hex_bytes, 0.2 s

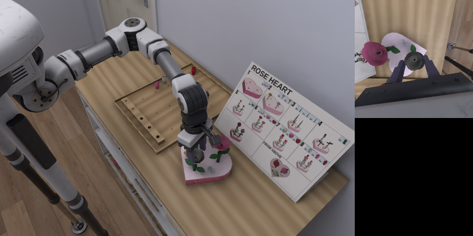R 62 704 454, 10 99 -9, -63 -1 -78, 49. Base. Camera 858, 0 76 65, 100 0 0

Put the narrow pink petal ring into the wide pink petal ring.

7F67D46B28008008008ED800800800
